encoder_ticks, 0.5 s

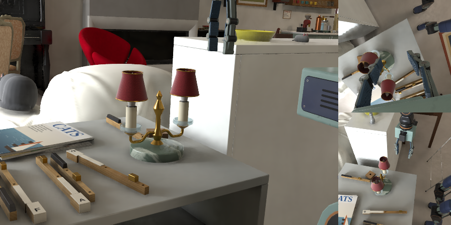R joints -35 22 -29 108 13 54 94, 470 83 315, -1 0 -100, -100 7 1, 70. Torso joints 430. Camera -404 650 384, 87 -43 -23, -43 -90 5
1653,2295,1719,3280,2194,2657,3116,70,430

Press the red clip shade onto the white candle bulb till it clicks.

done
